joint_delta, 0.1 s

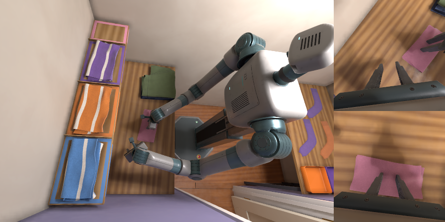R joints 15 -5 -36 84 -2 -93 43, 519 14 16, 15 -2 -99, -12 -99 0, 46. L joints 20 14 -12 92 30 -93 -35, 626 204 110, 22 -27 -94, -77 -64 0, 46. Torso joints 939. Base. Camera 584 338 1202, -16 -35 -92, -98 -1 17

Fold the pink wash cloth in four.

R500500500491500508500500 L501500500498500500500500 B500500500
